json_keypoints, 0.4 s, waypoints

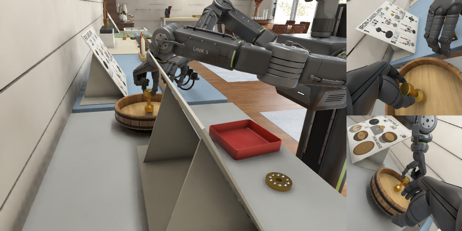R 549 -90 107, 27 21 -94, 74 58 34, 44, tips 13 11 105, 18 67 106, 4 67 105, -11 68 102, -23 70 92. L 656 -7 111, 0 0 -100, -58 82 0, 16, tips 12 -18 105, 12 -57 106, 5 -36 62, -8 -34 56, -18 -33 50. Base. Camera 758 753 366, -22 -89 -41, -97 23 1
{"right": {"points": [516.8, -114.5, 220.3, 525.2, -108.1, 96.6, 572.4, -71.1, 118.1], "thumb": [12.5, 10.9, 104.9], "index": [18.0, 67.3, 105.7], "middle": [3.7, 67.1, 105.4], "ring": [-10.5, 67.6, 102.3], "little": [-23.0, 70.0, 91.8]}, "left": {"points": [655.5, -7.3, 231.0, 645.5, 7.4, 110.9, 666.3, -22.1, 111.0], "thumb": [12.3, -18.0, 104.8], "index": [12.4, -57.1, 106.4], "middle": [5.5, -36.4, 61.9], "ring": [-8.0, -33.8, 55.6], "little": [-17.7, -33.2, 50.1]}, "base": [0.0, 0.0, 0.000]}

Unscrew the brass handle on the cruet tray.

{"right": {"points": [516.8, -114.5, 220.2, 525.2, -108.1, 96.5, 572.5, -71.0, 118.1], "thumb": [11.9, 11.0, 104.5], "index": [18.0, 67.7, 105.2], "middle": [3.7, 67.7, 105.1], "ring": [-10.5, 67.1, 102.3], "little": [-23.0, 69.9, 91.8]}, "left": {"points": [655.7, -6.9, 230.9, 649.2, 0.9, 110.9, 662.6, -14.6, 110.9], "thumb": [13.7, -37.8, 99.7], "index": [15.7, -35.7, 99.4], "middle": [5.5, -36.5, 57.2], "ring": [-8.0, -33.9, 52.1], "little": [-16.8, -33.2, 46.6]}, "base": [-0.1, -0.1, 0.000]}
